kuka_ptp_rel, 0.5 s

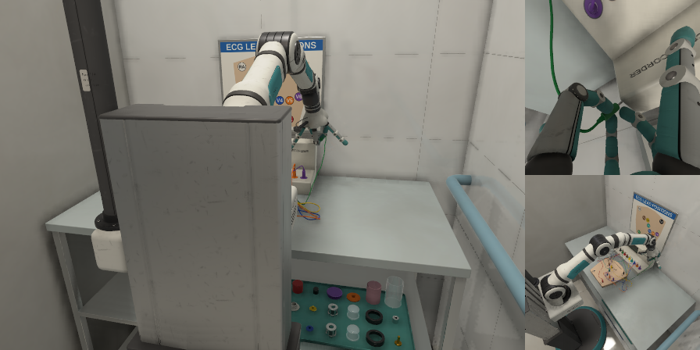R joints 5 56 57 -9 46 1, 846 -98 176, 34 -14 -93, 94 0 34, 13, tips 0 -12 130, 108 -35 133, 11 15 138, -9 10 131, -106 -34 136. Torso joints 753. Base. Camera -580 -215 570, 91 23 -35, 23 -97 -3

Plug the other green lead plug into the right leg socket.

PTP_REL {A1 1.40, A2 -0.24, A3 -0.23, A4 9.73, A5 0.64, A6 -8.05}
GRIP(0.0)
